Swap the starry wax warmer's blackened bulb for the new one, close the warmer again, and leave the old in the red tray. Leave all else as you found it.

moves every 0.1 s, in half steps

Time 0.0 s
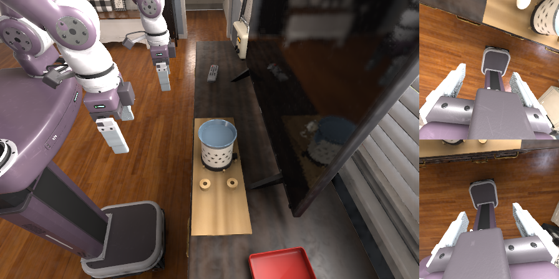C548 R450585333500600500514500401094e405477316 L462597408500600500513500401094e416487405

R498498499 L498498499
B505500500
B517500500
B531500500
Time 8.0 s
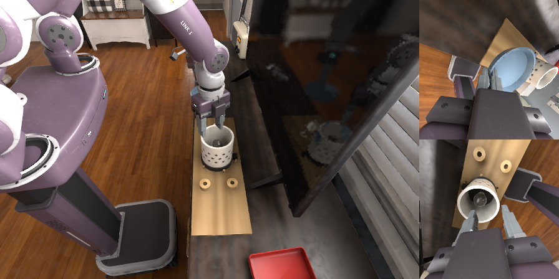C548 R502611362499600499416499446051e460503340 L490624435516591461537458417007e449513439

R528508518 L489578541
R511502505 L490558529
L492536516
L494516507
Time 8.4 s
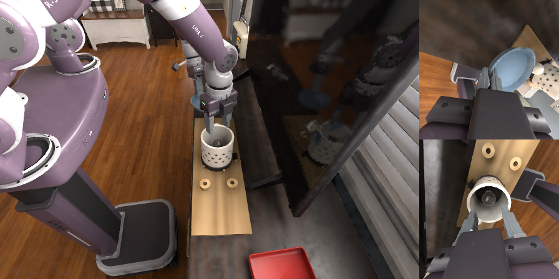C548 R506613365500600500416500446051e462506342 L489637442516591461537458417007e451524445

hold
hold
hold
hold
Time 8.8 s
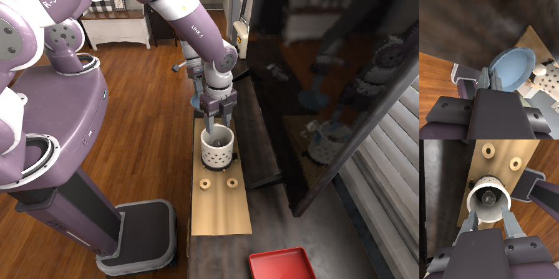C548 R506613365500600500416500446051e462506342 L489639443517591462537458417007e451525446

L499496498
hold
L499494496
R499498496
hold
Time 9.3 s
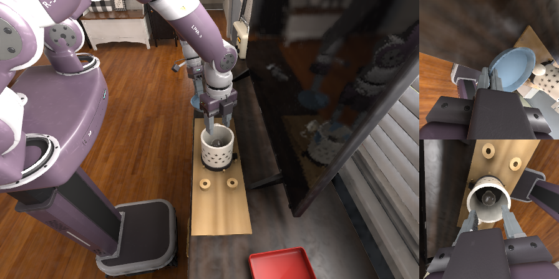C548 R506613365500600500416500446051e462506342 L489638442517591462537459417007e451525445

hold
R496512499
R496530501
R496552501
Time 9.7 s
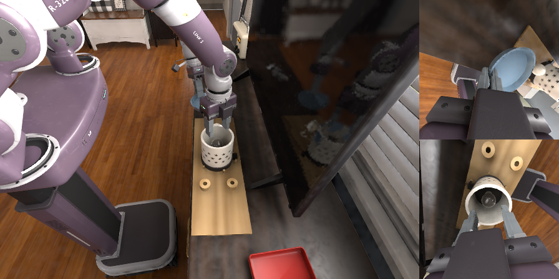C548 R505617365500600500416500446051e463508342 L489638442517591462537459417007e451525445

R498564501
R498558501
R496546499
R497540497
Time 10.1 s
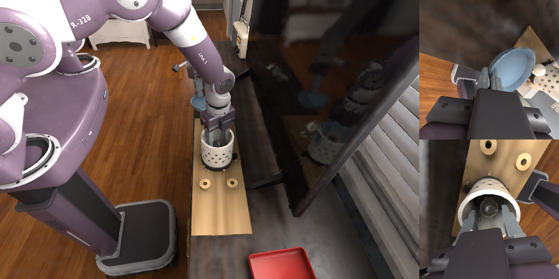C548 R505629366500600500416500446051e467516345 L489638442517591462537459417007e451525445

R499538498
R501532498
R498524499
R498512499
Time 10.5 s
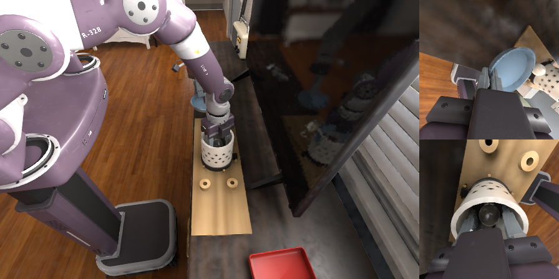C548 R505636366500600500416500446051e469522346 L489638442517591462537459417007e451525445

hold
hold
R497498497500500500497
hold
R499498498500500500497
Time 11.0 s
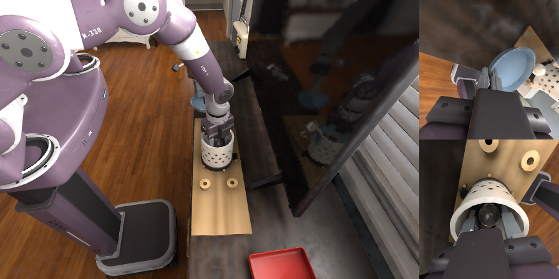C548 R505636366500600500416500446048e469522346 L489638442517591462537459417007e451525445

hold
R499498498500500500497
hold
R499498498500500500497
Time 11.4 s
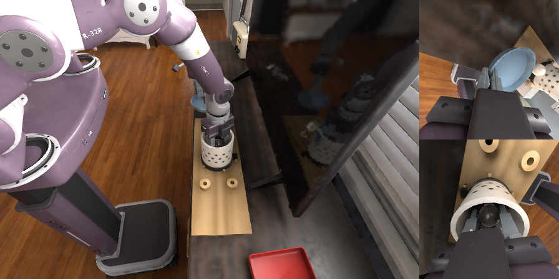C548 R505636366500600500416500446042e469522346 L489638442517591462537459417007e451525445

hold
R499498498502500499497
hold
R499498498500500500497
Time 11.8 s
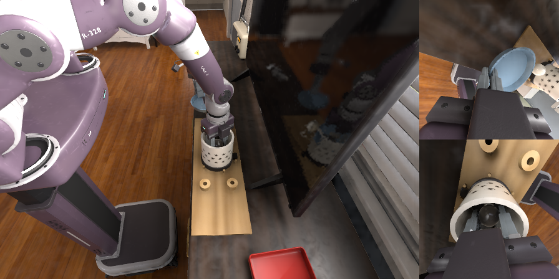C548 R505636366500600500416500446039e469522346 L489638442517591462537458417007e451525445

R499498498500500500497
R499498498500500500497
R499498498500500500497
R499498498500500500497
R499498498500494500497
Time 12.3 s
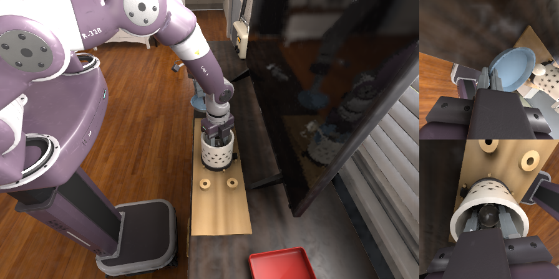C548 R505636366500600500416500445039e469522346 L489638442517591462537459417007e451525445

R501498498500458500497
R501498496500418500500
R501498496501398498500
R501498496501396498500 L499498498
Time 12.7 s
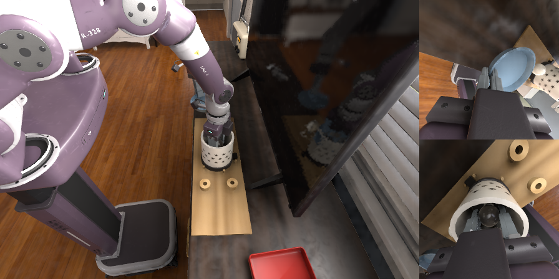C548 R505636366500600500460500409039e469522346 L489638442517591462537458417007e451525445

R501500496500396500500
R501500498500396500500
R501500498501396498500
R501500498501396498500
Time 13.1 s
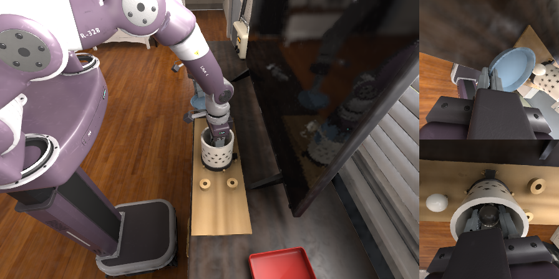C548 R505636366500600500534500406039e469522346 L489638442517591462537459417007e452525445

R501500498500396500500
R501500498500396500500
R498500499500396500500
R498498499501394498500
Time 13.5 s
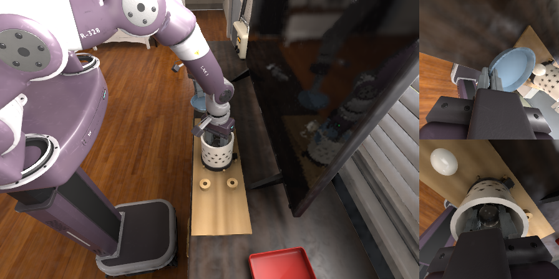C548 R505636365500600500589500455039e469522346 L489638442517591462537459417007e452525446

R498498499500394500500
R498498499500396500500
R498498501500396500500
R498498501500396500500
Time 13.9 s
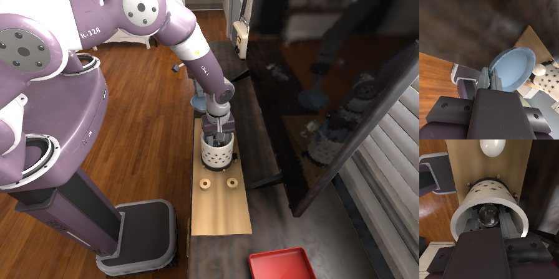C548 R506636365500600499595500530039e469522346 L489638442517591462537459417007e451525445

R496498501502396501500
R496498501502396501500
R496498501500396500500
R496498499500396500500
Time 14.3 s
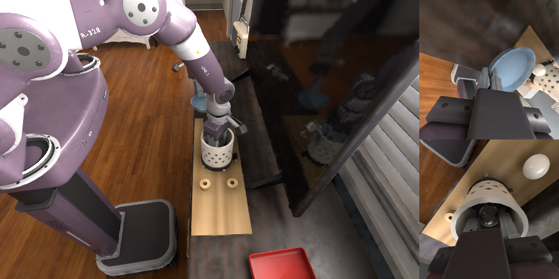C548 R506636366500600500556500583039e469522346 L489638442517591462537459417007e451525446

R496498499500396500500
R496498499500404500514
R496498499500438500512
R497498497500484500500
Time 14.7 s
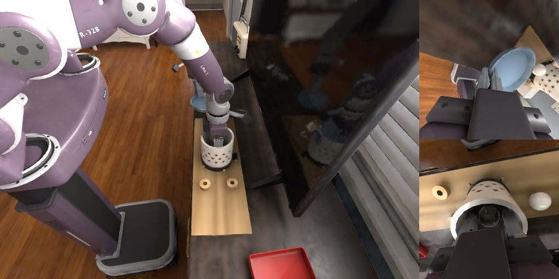C548 R505636366500600500495500600051e469522346 L489638442517591462537458417007e451525446

R499498498500542500500
R499500498502590501500
R499500498502610501500
R499498496500614500500
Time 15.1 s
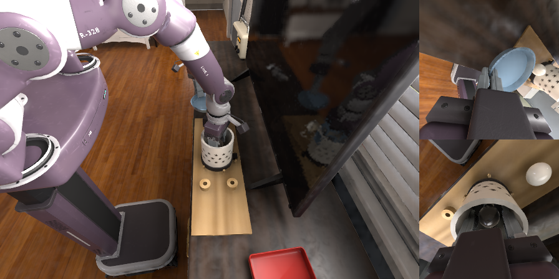C548 R506636366500600500555500584051e469522346 L489638442517591462537459417007e451525445

R499498498500612500500
R497498497500612500500
R497498497500614500500
R497498497500614500500
